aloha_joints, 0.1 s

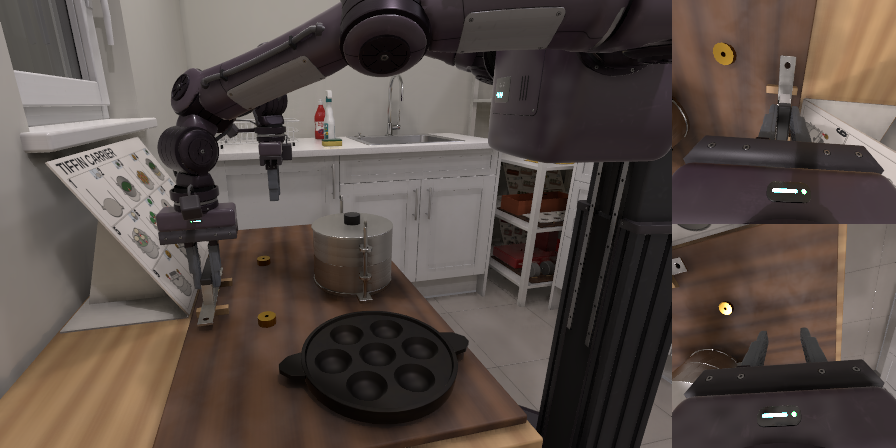R joints 111 27 -127 78 -67 23 -45, 576 -208 915, 0 0 -100, 9 -100 0, 46. L joints 91 -2 -125 34 -69 29 53, 643 99 846, -1 0 -100, 98 20 0, 17. Torso joints 705. Base. Camera 428 645 1115, 1 -95 -31, -100 0 -2
[1.594, -0.034, -2.187, 0.600, -1.209, 0.513, 0.925, 0.16, 1.935, 0.472, -2.223, 1.365, -1.161, 0.409, -0.790, 0.42, 0.705, 0.000, 0.000, 0.000]

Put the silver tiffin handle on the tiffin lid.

[1.616, -0.026, -2.178, 0.616, -1.227, 0.514, 0.922, 0.09, 1.935, 0.473, -2.222, 1.367, -1.161, 0.408, -0.790, 0.42, 0.705, 0.000, 0.000, 0.000]
